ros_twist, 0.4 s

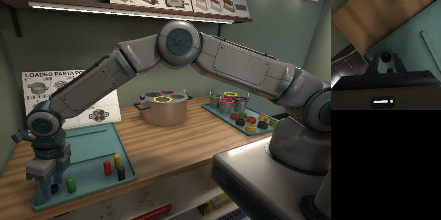R 340 648 907, 9 15 -98, 86 -51 0, 38. Base. Camera -141 531 1308, 83 -42 -38, -44 -90 2

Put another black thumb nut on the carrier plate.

twist: {linear: {x: 0.002, y: 0.000, z: -0.008}, angular: {x: 0.00, y: 0.00, z: 0.00}}
gripper: {position: 0.038}
cmd_vel: {linear: {x: 0.000, y: 0.000}, angular: {z: 0.000}}
